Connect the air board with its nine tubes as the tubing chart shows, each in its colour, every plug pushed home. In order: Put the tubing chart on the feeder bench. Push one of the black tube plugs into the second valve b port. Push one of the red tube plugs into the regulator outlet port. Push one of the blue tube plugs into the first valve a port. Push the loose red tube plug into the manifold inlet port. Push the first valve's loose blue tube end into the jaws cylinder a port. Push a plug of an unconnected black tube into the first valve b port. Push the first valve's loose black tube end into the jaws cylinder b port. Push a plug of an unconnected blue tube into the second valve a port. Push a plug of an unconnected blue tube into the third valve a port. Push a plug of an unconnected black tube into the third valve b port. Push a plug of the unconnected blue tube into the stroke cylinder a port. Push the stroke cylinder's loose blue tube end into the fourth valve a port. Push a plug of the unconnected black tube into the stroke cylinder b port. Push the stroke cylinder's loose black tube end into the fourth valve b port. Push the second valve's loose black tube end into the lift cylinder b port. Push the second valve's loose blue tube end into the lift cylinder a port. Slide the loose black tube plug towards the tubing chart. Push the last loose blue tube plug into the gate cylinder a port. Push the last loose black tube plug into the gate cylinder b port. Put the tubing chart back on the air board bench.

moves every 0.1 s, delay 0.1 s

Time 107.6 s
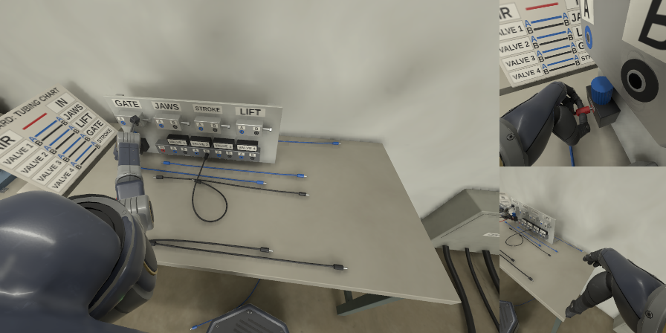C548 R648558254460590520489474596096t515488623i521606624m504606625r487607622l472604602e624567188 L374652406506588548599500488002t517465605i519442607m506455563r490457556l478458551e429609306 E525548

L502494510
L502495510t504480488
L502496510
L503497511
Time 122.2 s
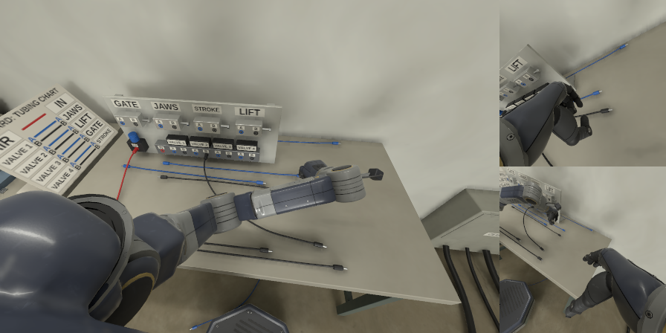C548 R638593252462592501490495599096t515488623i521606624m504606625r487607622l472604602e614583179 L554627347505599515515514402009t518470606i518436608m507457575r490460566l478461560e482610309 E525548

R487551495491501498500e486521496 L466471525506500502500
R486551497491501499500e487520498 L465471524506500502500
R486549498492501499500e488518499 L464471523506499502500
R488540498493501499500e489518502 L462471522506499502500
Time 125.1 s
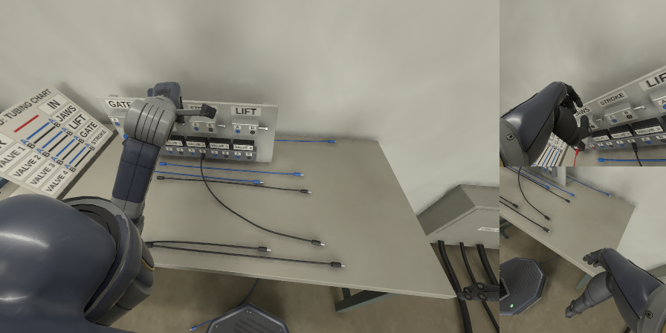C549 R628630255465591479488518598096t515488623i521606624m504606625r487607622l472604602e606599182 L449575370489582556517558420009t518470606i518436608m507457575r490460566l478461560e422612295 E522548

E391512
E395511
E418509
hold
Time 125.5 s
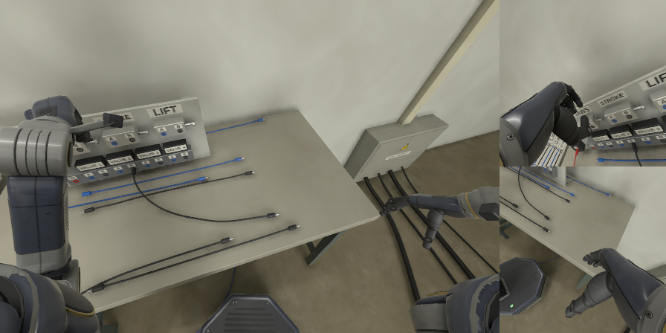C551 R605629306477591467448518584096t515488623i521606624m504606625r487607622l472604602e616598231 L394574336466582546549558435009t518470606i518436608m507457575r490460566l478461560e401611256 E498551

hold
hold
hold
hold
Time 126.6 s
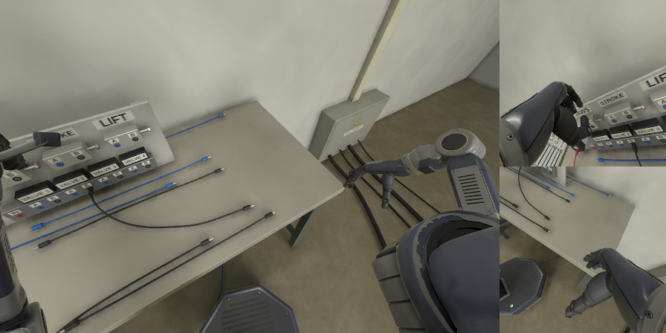C552 R590629323483591463435518574096t515488623i520606624m504594625r488600623l472602603e613597250 L378574317459582540559558444009t518470606i518436608m507457575r490460566l478461560e397611239 E488552

Rm502472461r503460449l506449455
Rm501491479l502477457
Rm501498492r501499488
Rm500499494r500500497l501500495
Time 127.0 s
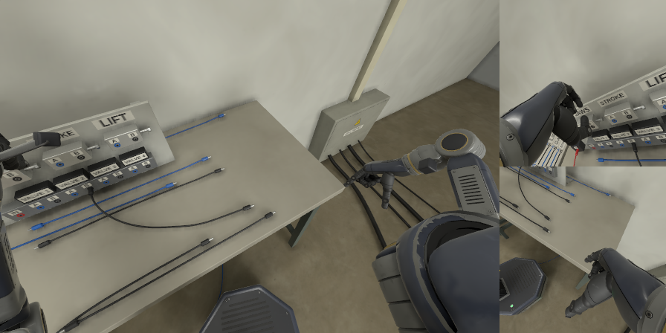C552 R590629323483591463435518574072t515488623i515605624m506544579r490539571l478538565e613597250 L378574317459582540559558444009t518470606i518436608m507457575r490460566l478461560e397611239 E488552

Rr500501496l501500496
Rm500500497 B498500501
Rr500500498l500500498 B487501509
Rr500500499l500500499 B471501520
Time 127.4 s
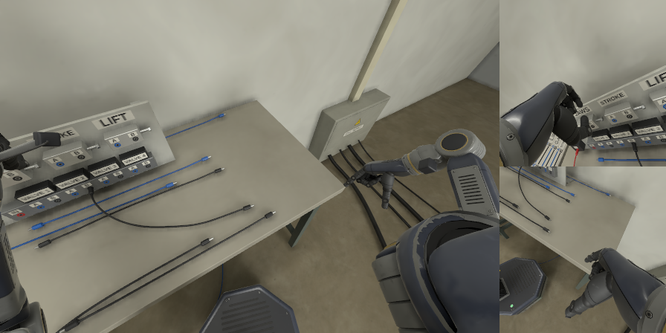C553 R590629322483591463435518574072t515488623i515605624m506543574r490540567l479539560e614597250 L378574316459582540559557443009t518470606i518436608m507457575r490460566l478461560e397611239 E488552

B458501529
B452501534
R500498495 B452501534
B459501529
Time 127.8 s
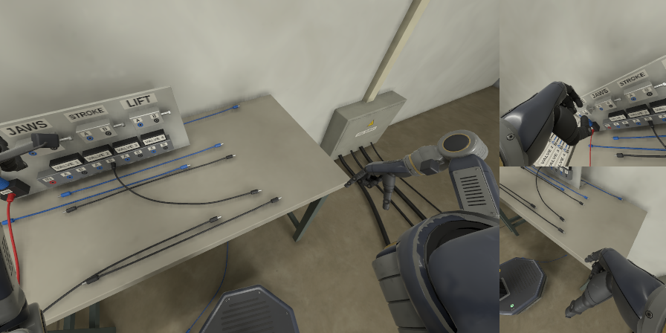C552 R591629322483592464435517574072t515488623i515605624m506543574r490540566l479539560e614597251 L378573316459582541559558444009t518470606i518436608m507457575r490460566l478461560e397611243 E488552

L501502507499500500500 B473501519
B489501509
B496505507
B492513516
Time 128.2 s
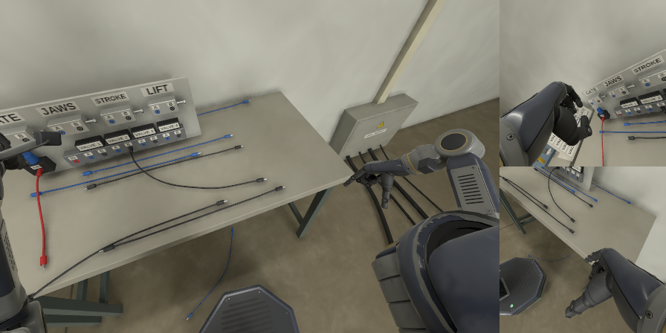C552 R590629324483591464435517574072t515488623i515605624m506543574r490540566l479539560e613597252 L378573317459582540559558444009t518470606i518436608m507457575r490460566l478461560e397611241 E488552

B484523528
L494499490 B477531538
B470538547
B465543555
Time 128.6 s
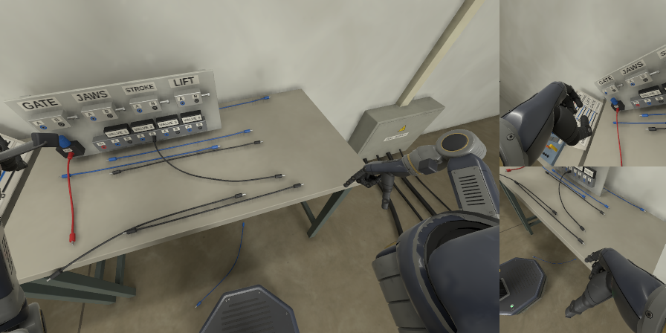C553 R590629322483591463435518574072t515488623i515605624m506543574r490540566l479539560e615597248 L377574316458582540559557443009t518470606i518436608m507457575r490460566l478461560e399611241 E488552

B463547560
B461549562
B461549563
B462547561
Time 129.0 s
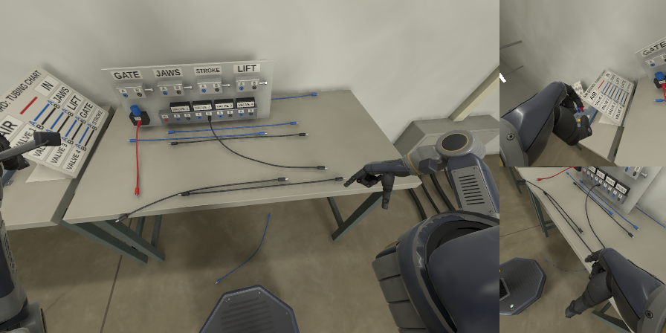C553 R590629322483591463435518574072t515488623i515605624m506543574r490540566l479539560e617597249 L378574316459582540559557443009t518470606i518436608m507457575r490460566l478461560e400611243 E488552

B465544557
B469540551
B474534543
B480526533
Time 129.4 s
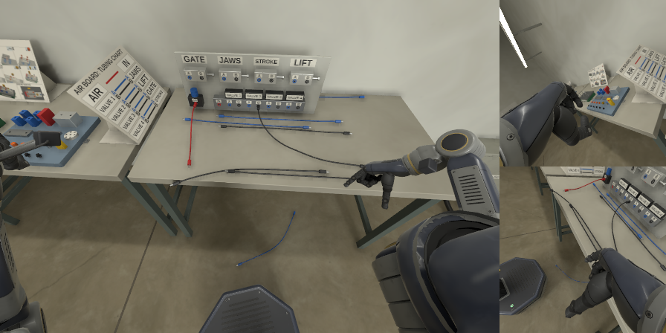C552 R591629323483591463435518574072t515488623i515605624m506543574r490540566l479539560e615597251 L378574317459582540559557444009t518470606i518436608m507457575r490460566l478461560e398611240 E488552

B487517522
B494508511
hold
hold
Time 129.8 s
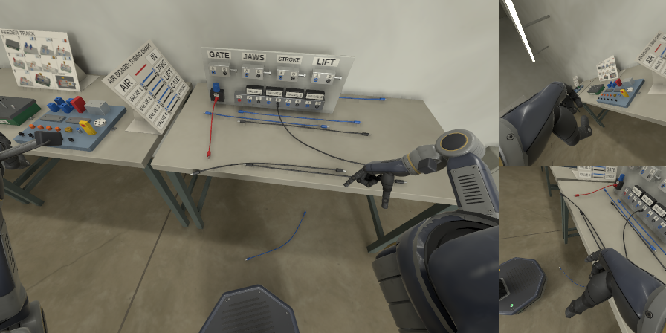C552 R591629323483592463435518574072t515488623i515605624m506543574r490540566l479539560e615597251 L378574317459582540559557444009t518470606i518436608m507457575r490460566l478461560e399611240 E488552

hold
hold
hold
hold
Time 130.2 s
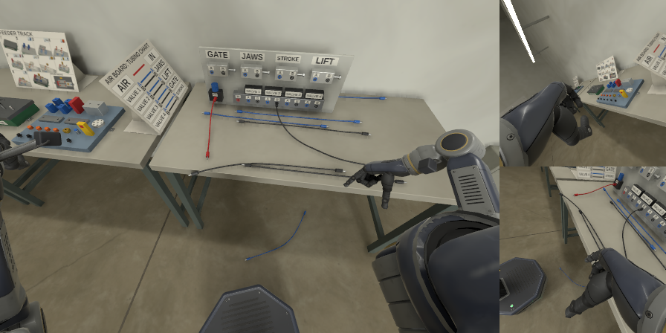C552 R590629323483591463435518574072t515488623i515605624m506543574r490540566l479539560e613597250 L378574317459582540559557443009t518470606i518436608m507457575r490460566l478461560e397611239 E488552

hold
hold
hold
hold
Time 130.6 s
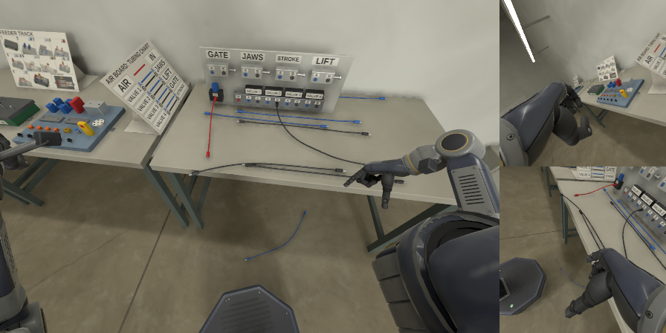C552 R590629323483591463435518574072t515488623i515605624m506543574r490540566l479539560e613597250 L378574317459582540559557443009t518470606i518436608m507457575r490460566l478461560e397611239 E488552

hold
hold
L500500499
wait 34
R487503498501502500500t500508502i500486502
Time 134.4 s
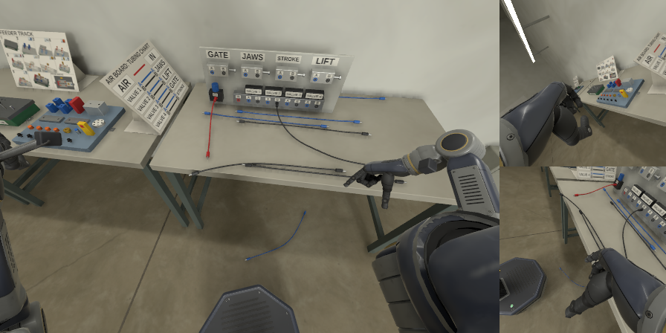C552 R590629323483591463435518574072t515488623i515605624m506543574r490540566l479539560e613597250 L378574317459582540559557444009t518470606i518436608m507457575r490460566l478461560e397611239 E488552

R473507497502504501500t500512501i500483498
R462511497502505501500t500511501i500484496
R455513497503507501500t500510499i500488487e482521489
R451513498504507501500t500509494i501488485e480522489
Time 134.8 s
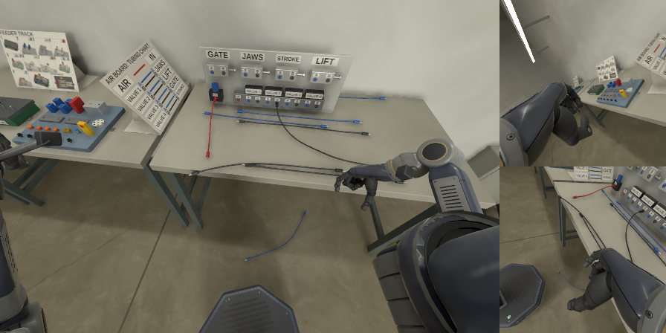C552 R580632322480592466439516577052t515498625i515588623m506543574r490540566l479539560e609603247 L378574317459582540559557444009t518470606i518436608m507457575r490460566l478461560e397611239 E488552

R451512498503507502500t500512487i501489488e478522491
R454515498503507502500t500512483i501490494e476521491
R456517498503506501500t501510487i501491499e489508490
R457520499503506501500t501512493i501495500e511489494
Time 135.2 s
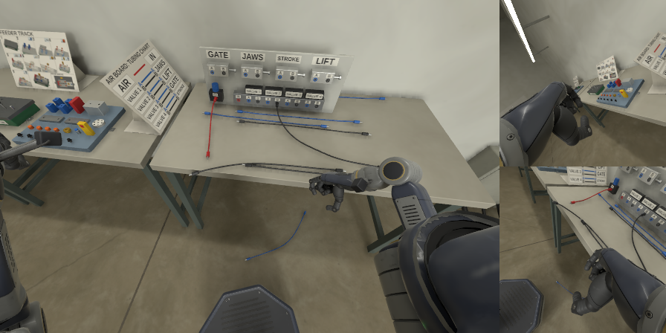C552 R556640322474593474448510585029t516514610i517573608m506543574r490540566l479539560e600613243 L378574317459582540559557444009t518470606i518436608m507457575r490460566l478461560e397611239 E488552

R459525501503506501500t501510498i500495500e518484501
R462531502503505502500t501509500i500499500e513489508
R465535503502505501500t500504499i501493497m500500498r500500499l500500499e509493514
R469538504502505501500t500499500i500497500m499500500r499500500l500501500e506495520
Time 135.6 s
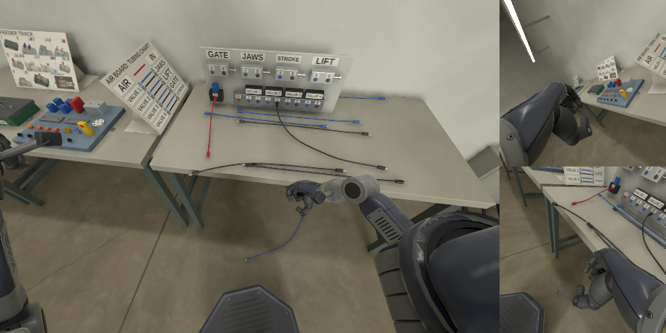C552 R539650323471593479454506589016t517525607i517567608m506543574r490540566l479539560e604608243 L378574317459582540559557444009t518470606i518436608m507457575r490460566l478461560e397611239 E488552

R472541505502504501500t500501500m500500501l501500500e502499523
R475543506502503500500t501502500m500500501r500500501l500500501e491509519
R477545507502503500500t501504500
R480546507502503500500t500506498i501493497m500500499r500500499l500500499
